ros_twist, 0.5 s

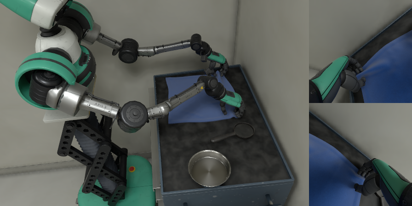R 655 -94 17, 0 0 -100, 100 0 0, 30, tips 15 24 124, 21 68 126, 4 70 125, -12 70 122, -28 71 109. L 656 173 16, 0 1 -100, -100 0 0, 20, tips 16 -34 122, 21 -67 124, 4 -70 124, -12 -69 122, -28 -71 109. Camera 398 -898 889, -6 72 -69, 99 -4 -13

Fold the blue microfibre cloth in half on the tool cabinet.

right_twist: {linear: {x: -0.013, y: 0.000, z: 0.000}, angular: {x: 0.00, y: 0.00, z: 0.00}}
right_gripper: {position: 0.011}
right_thumb: {thumb_x: 0.000, thumb_y: 0.016, thumb_z: 0.000}
right_index: {index_x: 0.000, index_y: -0.018, index_z: 0.001}
right_middle: {middle_x: 0.000, middle_y: -0.016, middle_z: 0.000}
right_ring: {ring_x: 0.000, ring_y: -0.016, ring_z: 0.000}
right_little: {little_x: 0.000, little_y: -0.016, little_z: 0.000}
left_twist: {linear: {x: -0.012, y: 0.000, z: -0.001}, angular: {x: 0.00, y: 0.00, z: 0.00}}
left_gripper: {position: 0.006}
left_thumb: {thumb_x: 0.000, thumb_y: -0.009, thumb_z: -0.001}
left_index: {index_x: 0.000, index_y: 0.009, index_z: -0.002}
left_middle: {middle_x: 0.000, middle_y: 0.011, middle_z: -0.001}
left_ring: {ring_x: 0.000, ring_y: 0.011, ring_z: 0.000}
left_little: {little_x: 0.000, little_y: 0.011, little_z: 0.000}
